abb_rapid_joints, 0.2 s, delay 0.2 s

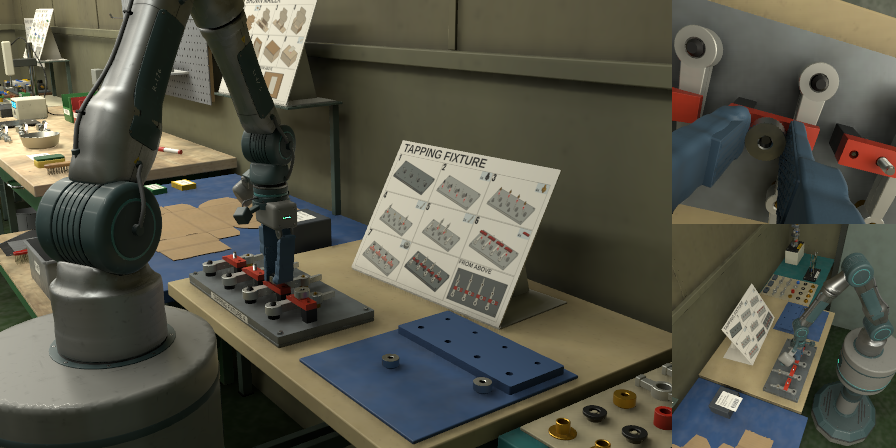R joints -22 25 127 0 28 29, 416 159 66, -1 0 -100, 13 99 0, 26. Torso joints 225. Base. Camera -344 -984 560, 60 75 -28, 78 -63 -3
MoveAbsJ [-22.3,24.7,127.3,0.4,28.4,29.3], vmax, fine, tool0;
g_MoveTo 25.8;
Set_torso [225.5];
Set_base [0.0,0.0,0.0];

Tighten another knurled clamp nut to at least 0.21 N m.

MoveAbsJ [-20.9,25.2,126.5,0.2,28.6,85.1], vmax, fine, tool0;
g_MoveTo 0.0;
Set_base [-0.3,0.1,0.0];
